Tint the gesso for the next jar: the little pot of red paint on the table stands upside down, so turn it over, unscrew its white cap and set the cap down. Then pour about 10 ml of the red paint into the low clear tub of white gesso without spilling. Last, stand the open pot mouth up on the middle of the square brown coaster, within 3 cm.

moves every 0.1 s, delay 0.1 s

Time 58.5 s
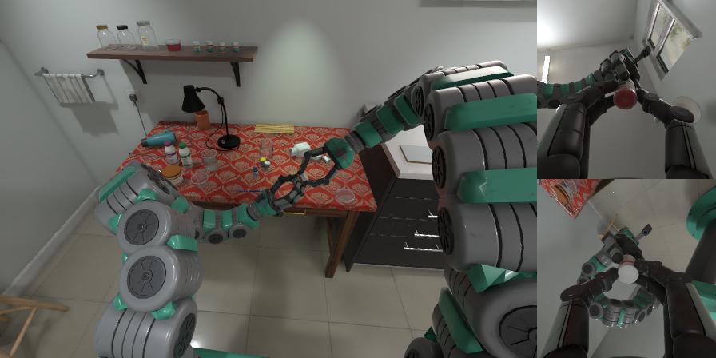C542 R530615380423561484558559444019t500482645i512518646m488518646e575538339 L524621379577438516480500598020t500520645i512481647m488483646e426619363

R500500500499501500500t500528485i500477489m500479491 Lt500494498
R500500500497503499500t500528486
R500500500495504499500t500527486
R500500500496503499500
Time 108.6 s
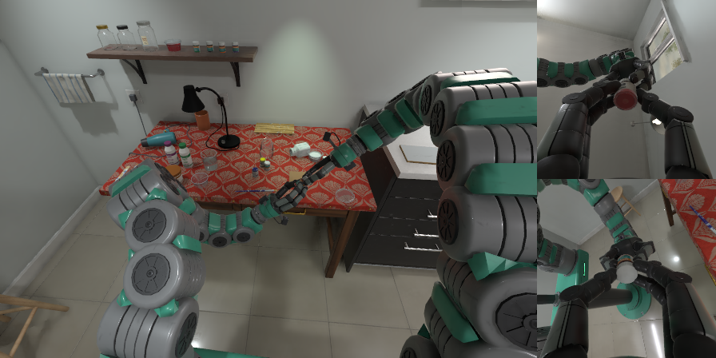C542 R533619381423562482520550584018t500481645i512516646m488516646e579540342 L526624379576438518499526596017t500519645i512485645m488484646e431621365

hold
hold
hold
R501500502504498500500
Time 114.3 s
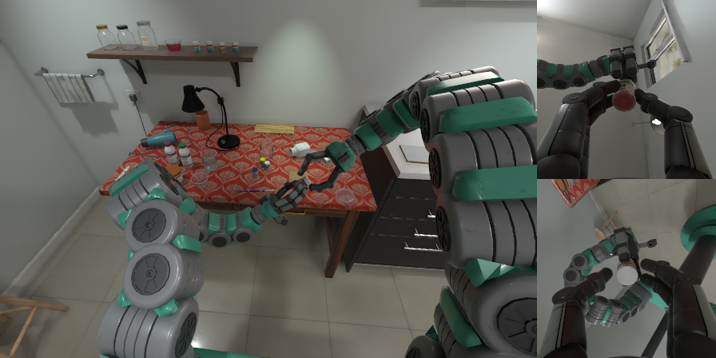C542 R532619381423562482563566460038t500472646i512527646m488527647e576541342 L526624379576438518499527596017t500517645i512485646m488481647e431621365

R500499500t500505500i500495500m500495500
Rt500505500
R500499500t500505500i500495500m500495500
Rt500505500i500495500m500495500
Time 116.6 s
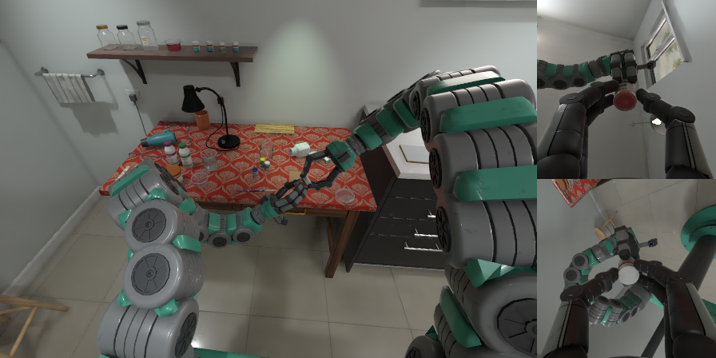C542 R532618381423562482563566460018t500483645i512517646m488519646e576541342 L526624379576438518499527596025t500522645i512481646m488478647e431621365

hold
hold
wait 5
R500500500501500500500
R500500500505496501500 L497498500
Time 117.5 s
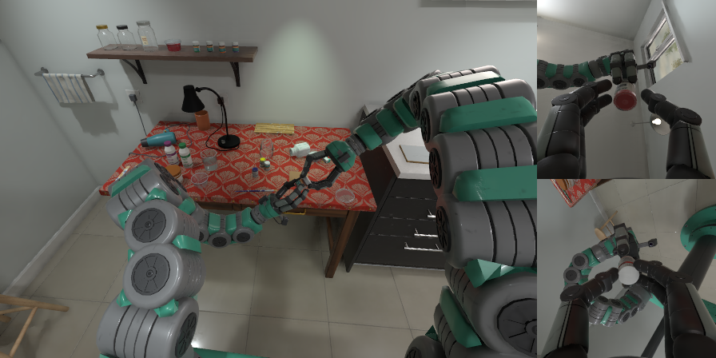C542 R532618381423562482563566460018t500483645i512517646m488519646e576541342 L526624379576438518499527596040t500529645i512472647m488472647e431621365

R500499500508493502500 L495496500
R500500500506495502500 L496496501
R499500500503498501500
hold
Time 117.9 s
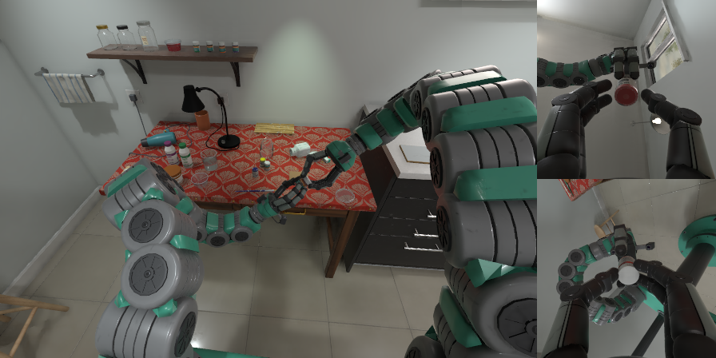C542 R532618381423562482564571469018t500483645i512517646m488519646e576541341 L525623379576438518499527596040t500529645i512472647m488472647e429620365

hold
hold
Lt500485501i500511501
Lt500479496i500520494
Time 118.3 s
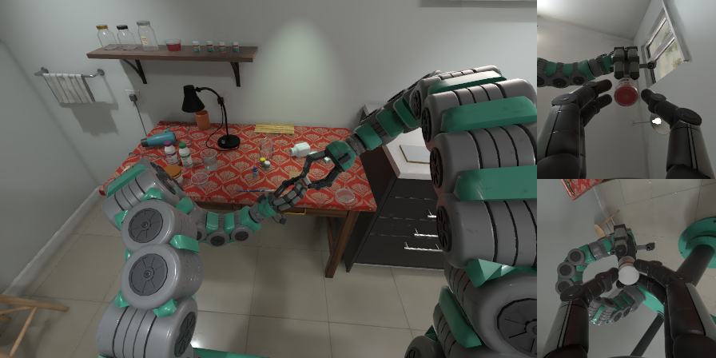C542 R532618381423562483564571470018t500483645i512517646m488519646e576541341 L525623379576438518499527596039t500529645i512472647m488472647e429620365

Lt500478495i500520494
Lt500475490i500519493
Lt500475488i500519492
Lt500474486
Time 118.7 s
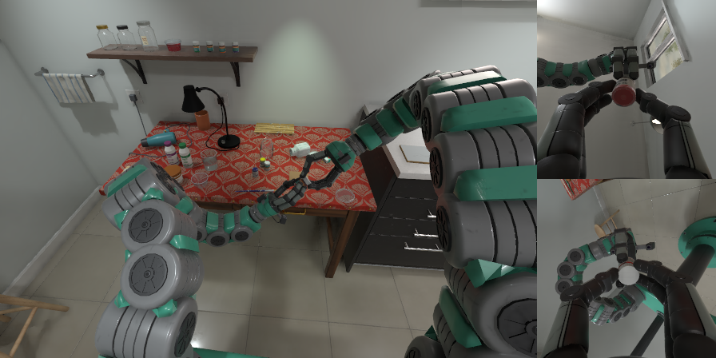C542 R532618381423562482564571470018t500483645i512517646m488519646e576541341 L525623379576438518499527596023t500515645i512479647m488472647e429620365

Lt500473485i500521492
Lt500474484
hold
Lt500476485
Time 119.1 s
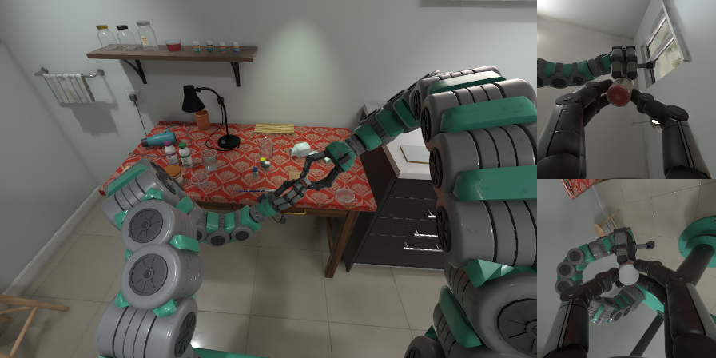C542 R532618380423562482564571470019t500483645i512517646m488519646e576541341 L525623380576438518499527596020t500510643i512475648m488472647e429620365

hold
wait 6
Lt500487493i500514496
Lt500499500i500502500
Lt500501500i500499500m500499500
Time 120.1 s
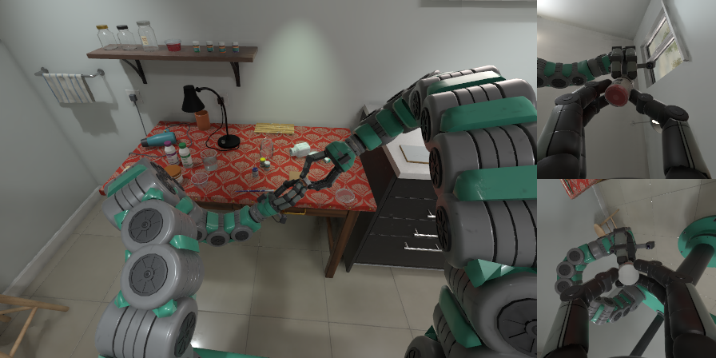C542 R532619380423562482564571470019t500483645i512517646m488519646e576541341 L525623380576438518499527596020t500510642i512474648m488472647e429620365

Lt500501500i500498500m500498500
Lt500500499i500497500m500497500
Lt500500499i500497500m500496500
Lt500509500i500496499m500495500
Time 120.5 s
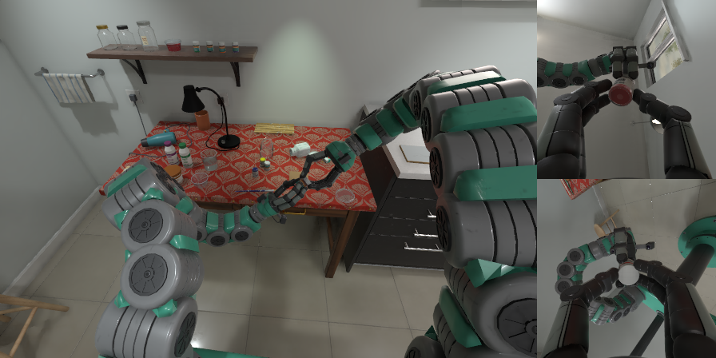C542 R532618381423562482564571470018t500483645i512517646m488519646e576541342 L525623379576438518499527596027t500515644i512472648m488470647e429620365

Lt500513501i500499499m500498500
Lt500515501i500501499m500501500
Lt500509501m500503499
Lt500502501i500502500m500504500
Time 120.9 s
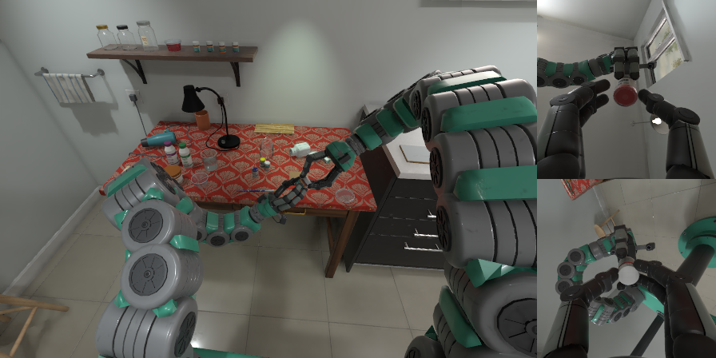C542 R532618381423562483564571470018t500483645i512517646m488519646e576541341 L525623379576438518499527596043t500529645i512470647m488468647e429620365

Lm500504500
Li500503500
L501502500t500498499i500503499m500502499
R500500500499501499500 L502504500501499500500t500492498i500507498m500506498
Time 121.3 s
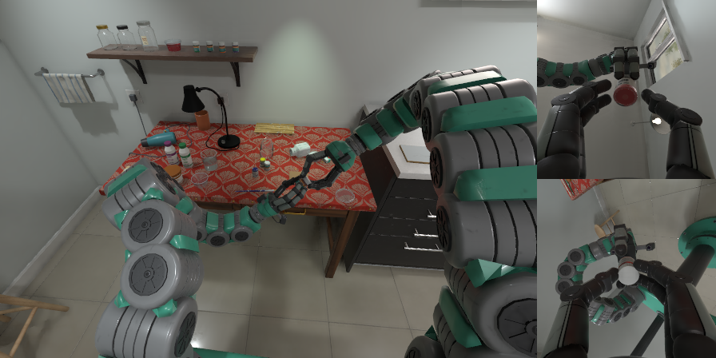C542 R532618381423562483564571470018t500483645i512517646m488519646e576541341 L525623379576438518499527596040t500529646i512472647m488472647e429620365

R501500500494505498500 L501504500505496501500t500498500i500502500m500502500
R501500500489509497500 L500501500510492503500t500495499i500504499m500504499
R500500500486511497500 L500500500513489503500t500503501i500497501m500498501
R500500500486511497500 L500500500513489503500
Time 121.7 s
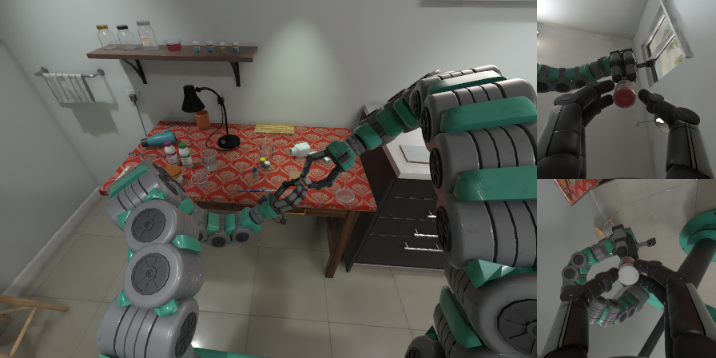C542 R532618381424562483563567460018t500483645i512517646m488519646e576540341 L525624379576438518493520598032t500525645i512476646m488475646e429621365

R500500500486511497500 L500500500513490503500m500498501
R501500501486512497500 L500499500513490504500
R501501501485512496500 L500500500513489504500
R501501500485512496500 L499500499513489503500e500500501
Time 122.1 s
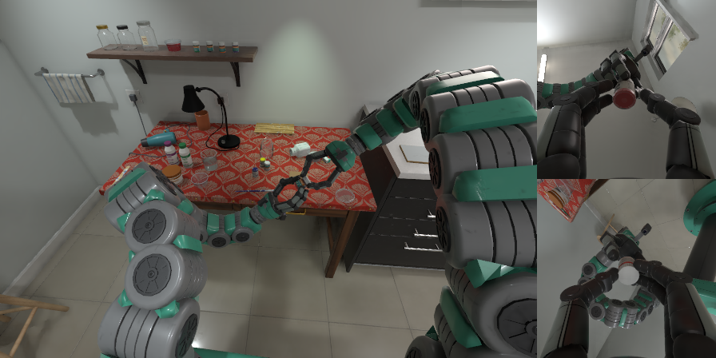C542 R532619381423562483556551435018t500483645i512517646m488519646e576541342 L526624379577438518476498597036t500527645i512474647m488474647e428622363

R500500500486512496500 L499499500513489503500e501499502
R500500500486511497500 L500499500513490503500
R500500500486511497500 L500500500513490503500
R500501500486512497500t500526487m500476490 L500500499513489503500e500501500
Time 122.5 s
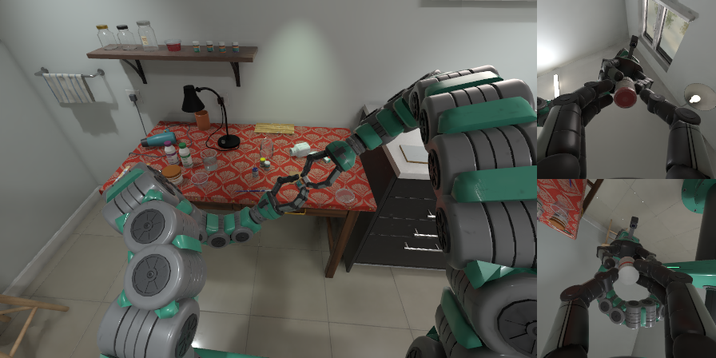C542 R532619381424562482547535419018t500483645i512517646m488519646e575541342 L525624379577438518463480591037t500527645i512474647m488473647e428622363

R500500500486512496500 L500500500513489503500e502498503
R500500500487510497500 L500500500512490503500e501499502
R500500500492506498500 L500500500507494502500
hold
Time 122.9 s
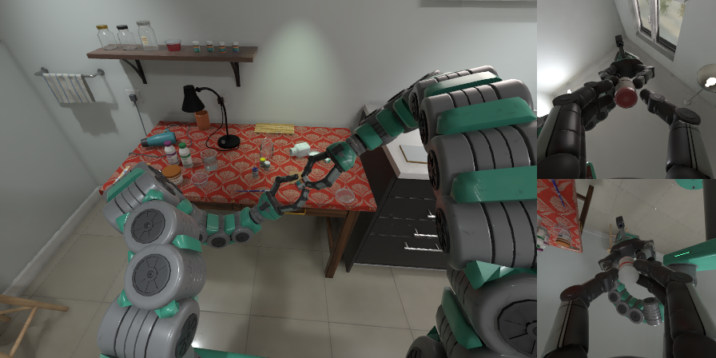C542 R532619381424562482534515407018t500483645i512517646m488519646e575541342 L525624379576438518451463579037t500527645i512474647m488473647e428622363

hold
R500500500500500500500 L499501500505497501500
L498502499509494502500
L498501499506495501500
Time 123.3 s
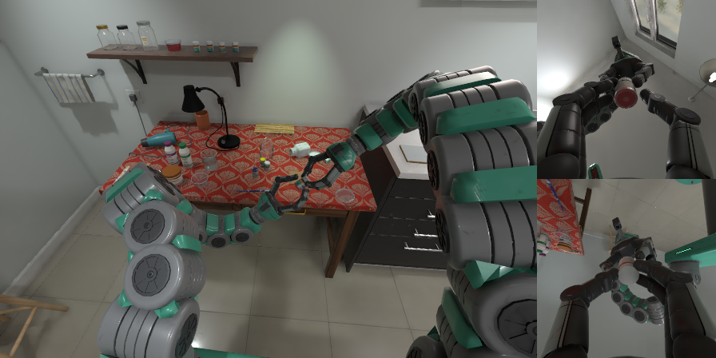C542 R532619381424562482532513406018t500483645i512517646m488519646e575541342 L525624379577438518449459575037t500527645i512474647m488473647e428622363

L499500500502497500500
hold
hold
Lt500498500i500503500m500503500
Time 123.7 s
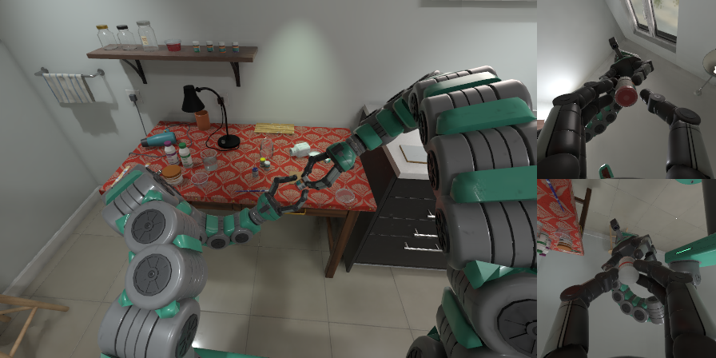C542 R532619381424562482532513406018t500483645i512517646m488519646e575541342 L525624379576438518446454570037t500527645i512474647m488474647e427623362

Lt500495500i500505500m500505500
Li500505500m500505500
Lt500496500i500505500m500505500
Lt500496500i500505500m500505500
Lt500496500i500505500m500505500
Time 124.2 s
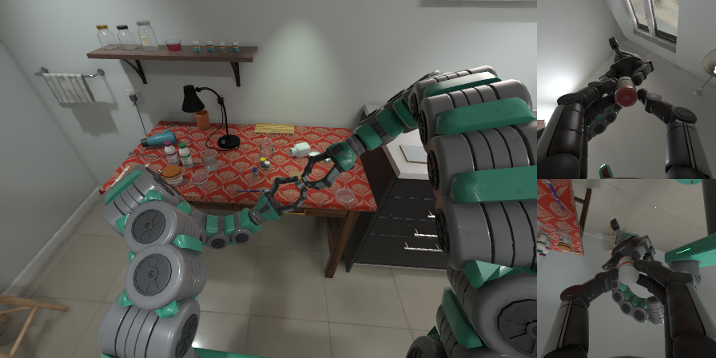C542 R532619381424562482532513406018t500483645i512517646m488519646e575541342 L525624379576438518446454570026t500522645i512479647m488479647e427623362

Lt500496500i500505500m500505500
Lt500501500i500501500m500505500
Lt500494498i500505498m500505498
Lt500482493i500513495m500512495
Lt500472486i500520491m500519491
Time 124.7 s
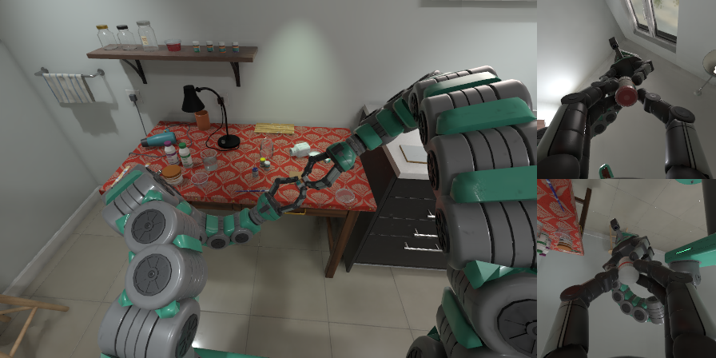C542 R532619381424562482532513406018t500483645i512517645m488519646e575541342 L525624379576438518446454570022t500521646i512482647m488483647e427623362

Lt500471485i500522490m500521490
Li500523490m500522490
Lt500473486
hold
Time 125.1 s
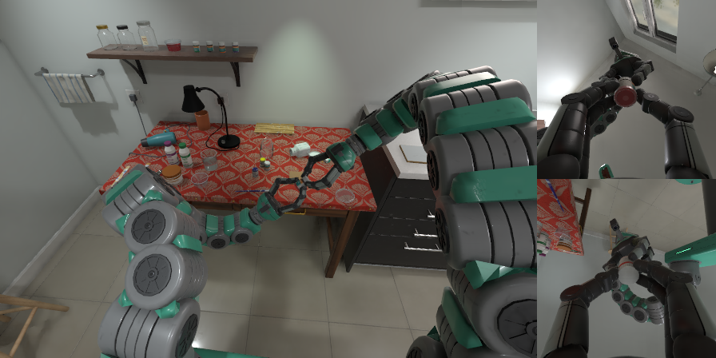C542 R532619381424562482532513406018t500483645i512517645m488519646e575541342 L525624379576438518446454570018t500518644i512483646m488484646e427623362

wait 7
Rt500514495i500490497m500487496
Rt500499500i500499500m500499500
Ri500501500m500501500
Rt500499500i500501500m500502500
Rt500499500i500502500m500502500
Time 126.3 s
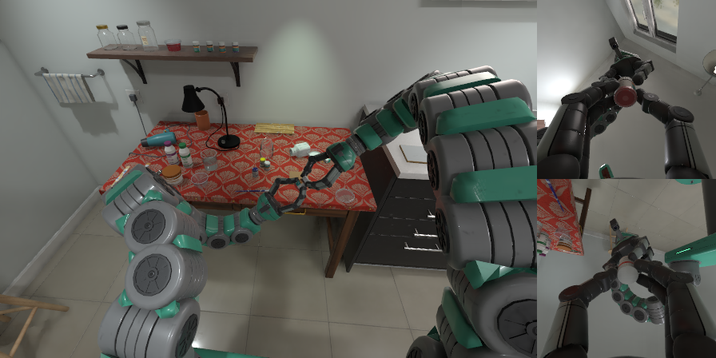C542 R532619381424562482532513406023t500480645i512518646m488520647e575541342 L525624379576438518446454570018t500518644i512483646m488484646e427623362

Rt500498500i500502500m500502500
Rt500494500i500507500m500506500
Ri500508501m500506500
Ri500506501m500503500
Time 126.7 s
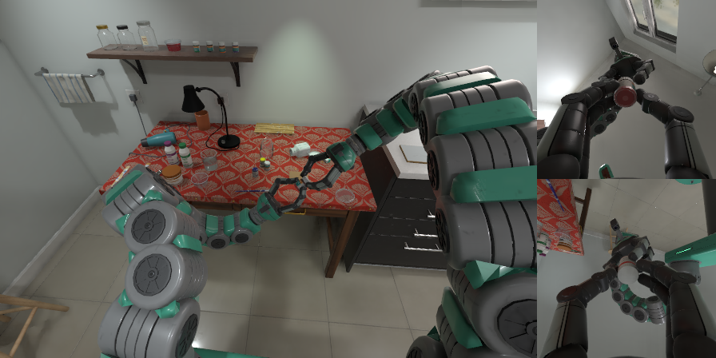C542 R532619381424562482532513406030t500476645i512522646m488524647e575541342 L525624379576438518446454570018t500518644i512483646m488484646e427623362

Rt500498500i500502500
hold
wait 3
R500500500503498501500
R500500500508494502500
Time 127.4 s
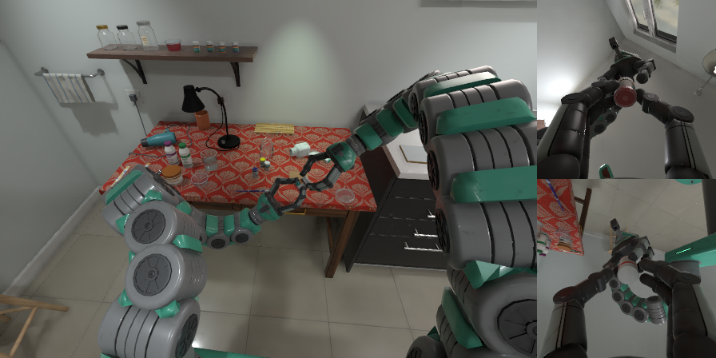C542 R532619381424562482532513406036t500473645i512526646m488526647e575541342 L525624379576438518446454570018t500518644i512483646m488484646e427623362

R500499500512490503500
R500499500513489503500
R500500500514489503500
R500500500514489503500
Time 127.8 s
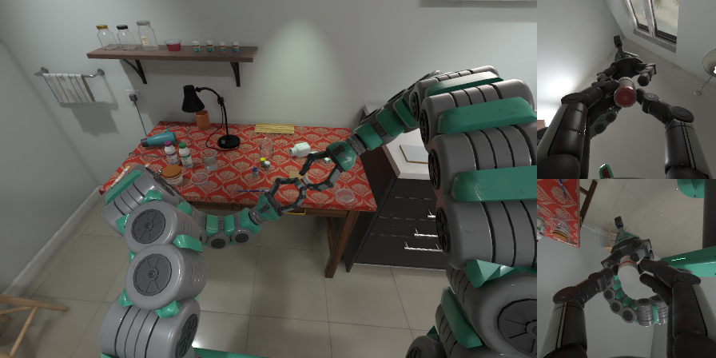C542 R532619381424562482542527414036t500473645i512526646m488526647e575541342 L525624379576438518446454570018t500518644i512483646m488484646e427623362

R500499499510491503500
hold
R500500500502499500500
hold
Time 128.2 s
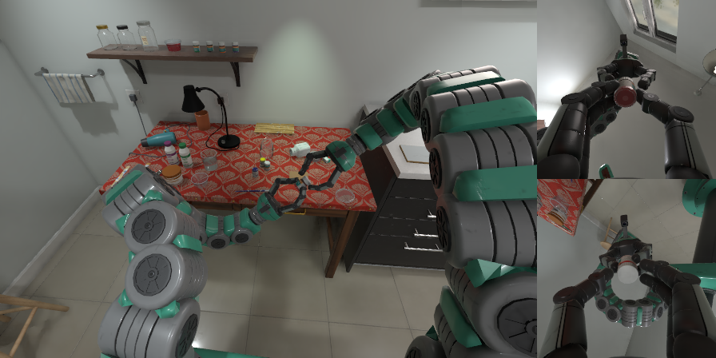C542 R532618381423562482551541424036t500473645i512526646m488526647e576541342 L525624379576438518446454570018t500518644i512483646m488484646e427623362

R500500500500500500500
hold
hold
Rt500505500i500496500m500495500
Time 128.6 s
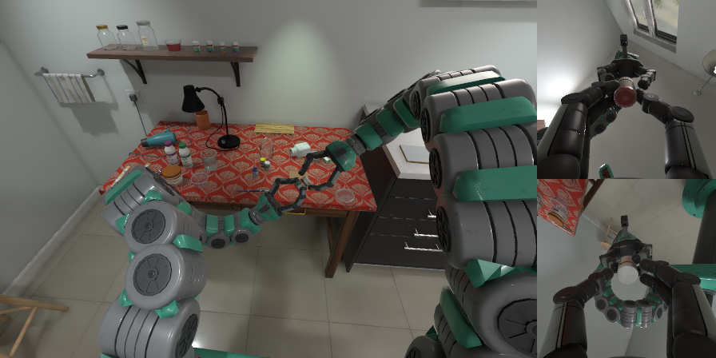C542 R532619381424562482551541424036t500473645i512526646m488526647e576541341 L525624379576438518446454570018t500518644i512483646m488484646e427623362

hold
Rt500505500m500495500
Rt500505500i500496500m500495500
Rt500505500i500496500m500495500
Rt500505500m500495500
Rt500499500i500496501m500500499
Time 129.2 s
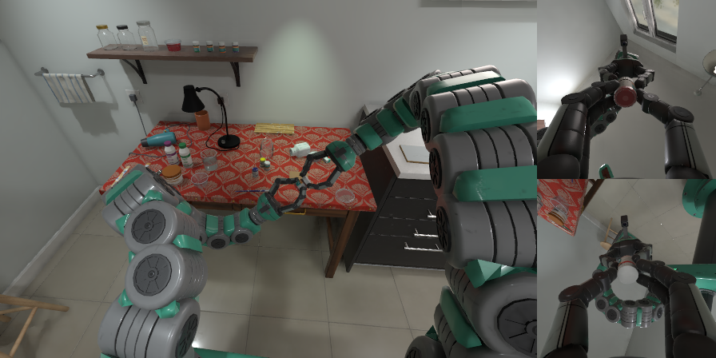C542 R532619381424562482551541424023t500480646i512520646m488520647e576541341 L525624379576438518446454570018t500518644i512483646m488484646e427623362

Rt500502499i500501500m500498499
Rt500513495i500493498m500490497
Rt500524490i500485494m500482494
hold
Rm500482494
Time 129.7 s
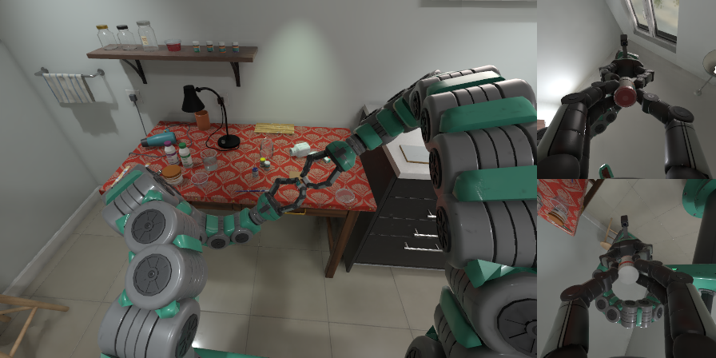C542 R532619381424562482551541424019t500482645i512518646m488519647e576541341 L525624379576438518446454570018t500518644i512483646m488484646e427623362

Rt500520491
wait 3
R500500499501502502500 L500501500499498498500
R501500499503504504500 L500501500497496496500e504508499
R502500498503506505500 L500501499496495496500e506510500
